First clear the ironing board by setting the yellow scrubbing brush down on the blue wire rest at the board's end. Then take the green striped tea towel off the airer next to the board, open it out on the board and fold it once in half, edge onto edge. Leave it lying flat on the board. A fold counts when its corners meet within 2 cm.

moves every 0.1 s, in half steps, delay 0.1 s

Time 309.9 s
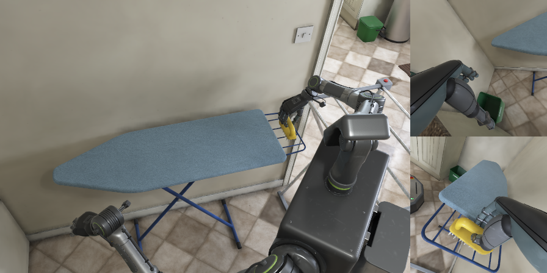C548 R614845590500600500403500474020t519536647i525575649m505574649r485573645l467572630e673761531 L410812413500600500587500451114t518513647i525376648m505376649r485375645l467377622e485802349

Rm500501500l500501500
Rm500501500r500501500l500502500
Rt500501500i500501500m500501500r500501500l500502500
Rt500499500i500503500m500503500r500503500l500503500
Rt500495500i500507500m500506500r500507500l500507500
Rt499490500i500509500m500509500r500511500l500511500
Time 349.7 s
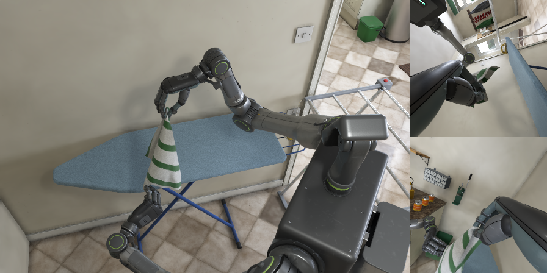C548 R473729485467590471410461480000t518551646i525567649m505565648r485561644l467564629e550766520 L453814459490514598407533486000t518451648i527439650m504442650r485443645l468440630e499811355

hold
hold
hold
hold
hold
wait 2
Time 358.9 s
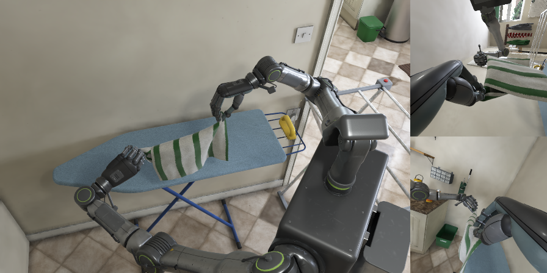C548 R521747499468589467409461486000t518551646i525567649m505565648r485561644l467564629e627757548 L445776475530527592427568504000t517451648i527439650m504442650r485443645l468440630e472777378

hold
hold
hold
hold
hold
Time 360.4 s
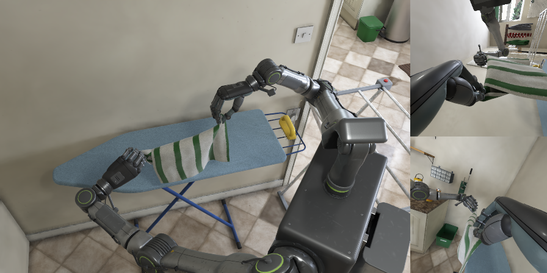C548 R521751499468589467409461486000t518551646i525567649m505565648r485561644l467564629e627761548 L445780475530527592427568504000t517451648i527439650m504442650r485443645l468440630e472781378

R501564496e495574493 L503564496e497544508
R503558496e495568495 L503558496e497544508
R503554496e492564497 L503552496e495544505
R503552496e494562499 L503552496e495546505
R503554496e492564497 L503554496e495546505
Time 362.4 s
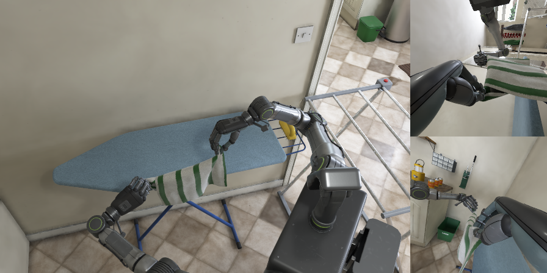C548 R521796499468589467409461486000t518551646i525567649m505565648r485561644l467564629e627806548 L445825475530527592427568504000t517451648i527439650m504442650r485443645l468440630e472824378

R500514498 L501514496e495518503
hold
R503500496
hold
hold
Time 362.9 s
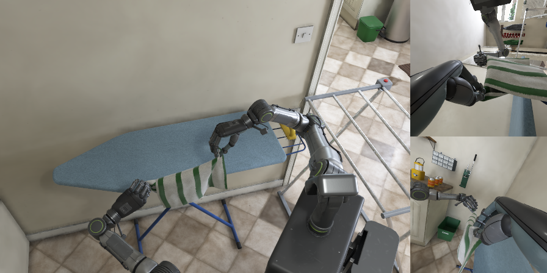C548 R521799499468589467409461486000t518551646i525567649m505565648r485561644l467564629e627810548 L445828475530527592427568504000t517451648i527439650m504442650r485443645l468440630e472829378

hold
hold
L503498496
hold
R500500502 L502498498
R495506520504502501500 L503498505498500498500
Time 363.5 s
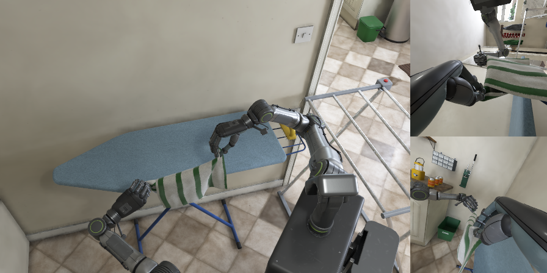C548 R521799499468589467409461486000t518551646i525567649m505565648r485561644l467564629e627810548 L445828475530527592427568504000t517451648i527439650m504442650r485443645l468440630e472829378

R490516543506504501500 L504498515496500497500
R483526572508506501500 L504498525493500495500
R478534596510508499500 L505498533491500495500
R474538609512510500500 L505498537489498492500
R473540613512510500500 L504496539489498492500
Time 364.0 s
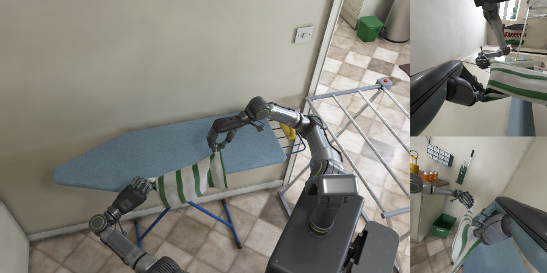C548 R517804512466590472408462487000t518551646i525567649m505565648r485561644l467564629e629810548 L446829479531529591429570501000t517451648i527439650m504442650r485443645l468440630e472826381

R471540615514510500500 L504496539487498492500
R471540615514510500500 L505496537487498492500
R471542615514510500500 L507496537487498492500
R471542615514510502500 L506496539489496492500
R470544609514512502500 L504498541489494492500
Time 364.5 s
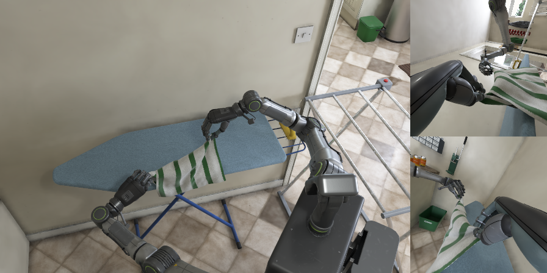C548 R511813536465592481408463490000t518551646i525567648m505565648r485561644l467564629e628814547 L446829488532535588433574494000t517451648i527439650m504442650r485443645l468440630e471820387

R469546601514512500500 L502498541489492492500
R469550588512512500500 L502502541487488492500
R466552578510512499500 L502502543487486492500
R465554574510512499500 L502506543489484492500
R463556571510514499500 L502504545489484492500
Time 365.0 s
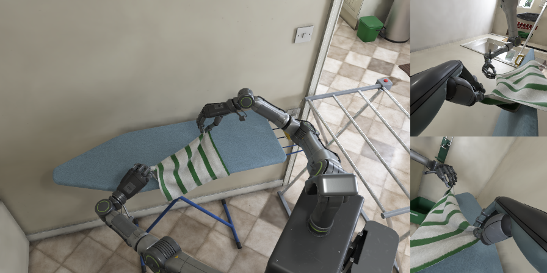C548 R504823556464593490407463494000t518551646i525567648m505565648r485561644l467564629e622819545 L446830497528541587438577484000t517451648i527439650m504442650r485443645l468440630e472814393

R464556570510514497500 L500506542489482492500
R464556570510514497500 L500504542489482492500
R464556570510514497500 L500504542489482492500
R464554570510514499500 L502504543489482492500
R466554568510514499500 L502504543489480492500
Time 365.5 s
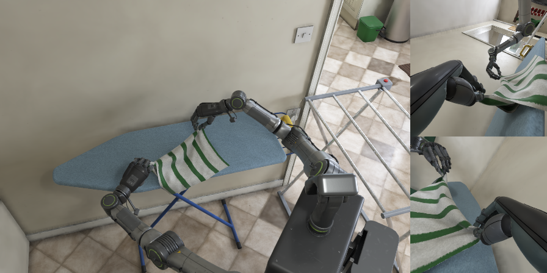C548 R497835571465594499406465500000t518551646i525567648m505565648r485561644l467564629e612825542 L445832507521546586445579471000t517451648i527439650m504442650r485443645l468440630e474812398

R466554566510514499500 L502504541489480492500
R469546558510512499500 L503502537491482495500
R475536545508510499500 L502502527493486495500
R486522528506506499500 L502500514
hold
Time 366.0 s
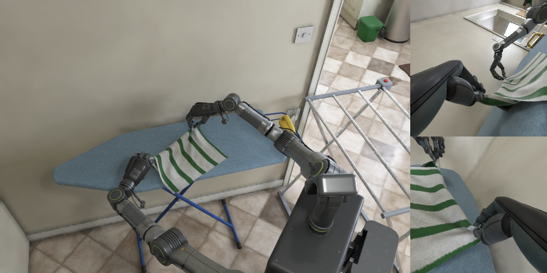C548 R490846584466594507406465506000t518551646i525567648m505565648r485561644l467564629e602828539 L443834516513552585454579459000t517451648i527439650m504442650r485443645l468440630e477811402

hold
R500496498
hold
hold
hold
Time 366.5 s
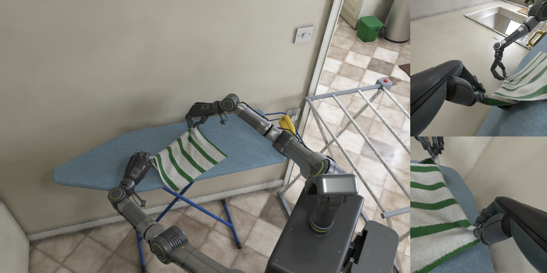C548 R490846585466594508406466506000t518551646i525567648m505565648r485561644l467564629e601828539 L443834516512552585454579459000t517451648i527439650m504442650r485443645l468440630e477810402

L507494493
R500494498 L507494491
L508494489
hold
hold
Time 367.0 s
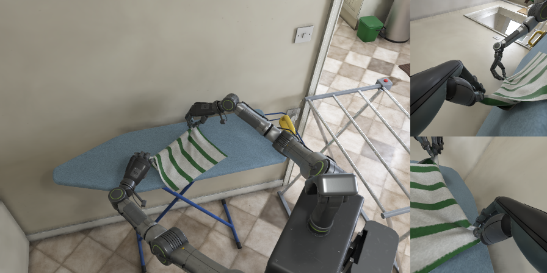C548 R490846585466594508406466506000t518551646i525567648m505565648r485561644l467564629e601828539 L444834516512552585454578459000t517451648i527439650m504442650r485443645l468440630e478812402

hold
hold
hold
hold
hold
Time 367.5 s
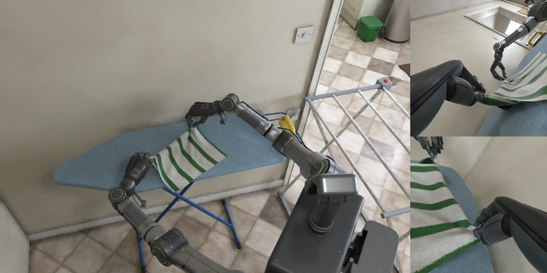C548 R490846585466594508406466506000t518551646i525567648m505565648r485561644l467564629e601828539 L444834516512552585454579459000t517451648i527439650m504442650r485443645l468440630e478813401

R499502504 L504494499500496500500
R496510512 L503494505
R493518523502502500500 L502492512500494502500
R492522529 L500490516500492502500
R491522531 L500490516498492502500
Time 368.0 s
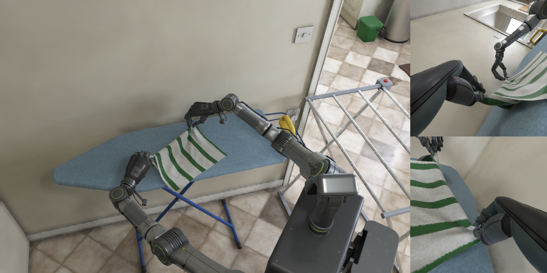C548 R489848588466594508406466507000t518551646i525567648m505565648r485561644l467564629e599828539 L443833518510552585455578457000t517451648i527439650m504442650r485443645l468440630e478812402

R492518525504502501500 L500490512498492502500
R496512516
hold
hold
hold
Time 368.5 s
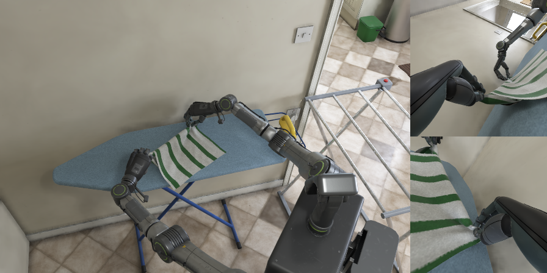C548 R488851592466594510406465507000t518551646i525567648m505565648r485561644l467564629e597827538 L442833521507553585456577455000t517451648i527439650m504441650r485443645l468440630e479811403

hold
Rt501508497i499494498m500499499r500501500l500502501 L505496495
Rt500498499i500500499m500504500r500507500l500507501
Rt500488502i500507501m500510501r500512500l500509500
Rt500484502i500509501m500511501r500509500l500511500
Rt500486502i500508501r500510500l500508500
Rt500493501l500506500
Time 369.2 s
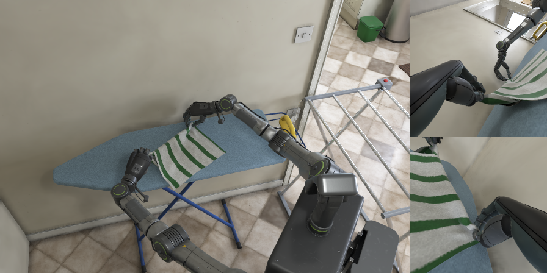C548 R488851592466594510406465507018t518539648i525574649m505575649r485572644l467576630e597827538 L442833521507553585456578455000t517451648i527439650m504441650r485443645l468440630e479810404

hold
hold
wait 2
R505476495t500498500i500503500m500503500r500503500l500503500
R509456491t500494500i500507500m500507500r500507500l500506500
R514432484t500491500i500509500m500509500r500509500l500509500
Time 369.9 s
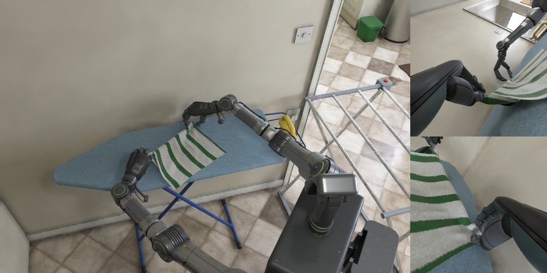C548 R488851592466594510406465507026t518534648i525577649m505577649r485578644l467580630e597827538 L442833521507553585456577455000t517451648i527439650m504441650r485443645l468440630e479810404

R518420472499500504500t500489500i500510500m500510500r500510500l500510500
R520422446499500508500t500491500i500509500m500509500r500509500l500509500
R518436418498500514500
R517454385497498518500
R514468361497496522500
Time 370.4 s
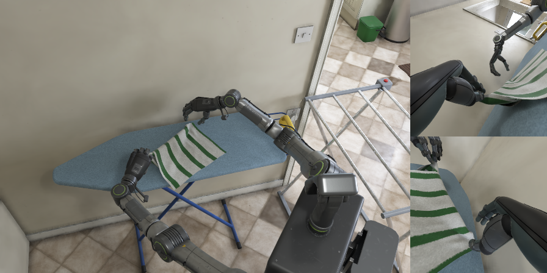C548 R491838586463592510408462507053t518521648i525591649m505591649r485592644l467594630e604825541 L442833521507553585456578455000t517451648i527439650m504441650r485443645l468440630e479810404

R514476344496494526500
R513480338496494528500
R514482336496494528500
R513484338496494528500
R513490340496494530500
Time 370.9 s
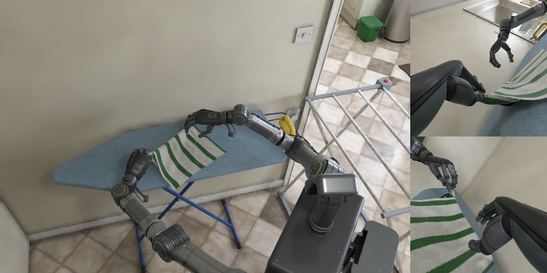C548 R493832557448585508415447506054t518520648i525592649m505592649r485593644l467595630e617836534 L442833521507553585456578455000t517451648i527439650m504441650r485443645l468440630e479810404

R510500346496494530500
R507518353497494532500
R502534361499496534500
R499550368501498535500
R496558374501500536500
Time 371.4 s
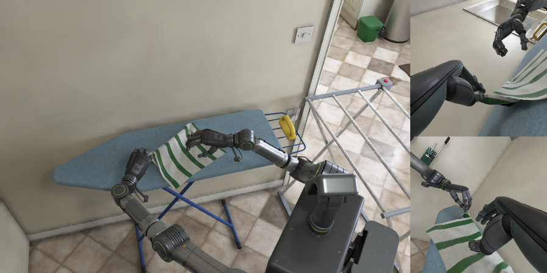C548 R494833527431572505428431504054t518520648i525592649m505592649r485593644l467595630e622855516 L442833521507553585456578455000t517451648i527439650m504441650r485443645l468440630e479810404

R496564376501502535500
R495562380499502532500
R495554394500502526500
R494544414499502520500
R496528445500502514500
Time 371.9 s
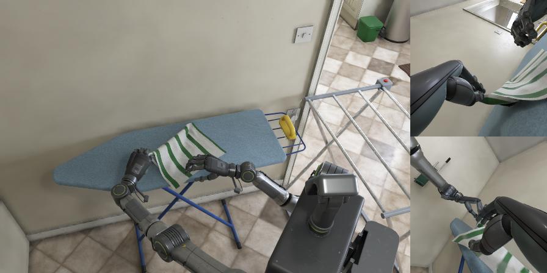C548 R492845501416553507447415504054t518520648i525592649m505592649r485593644l467595630e621878468 L442833521507553585456578455000t517451648i527439650m504441650r485443645l468440630e479810404

R498516469
hold
hold
hold
hold
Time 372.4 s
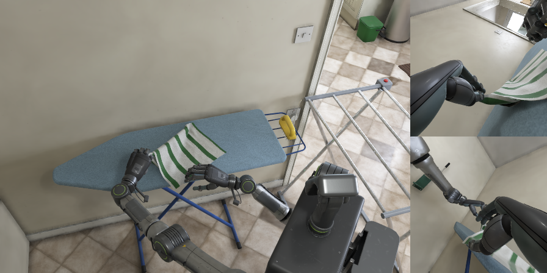C548 R492848496413549507451413505054t518520648i525592649m505592649r485593644l467595630e621879461 L442833521507553585456577455000t517451648i527439650m504441650r485443645l468440630e479810404

R494510501
R485524504
R475544508502500502500
R468554512
R462554515502500502500
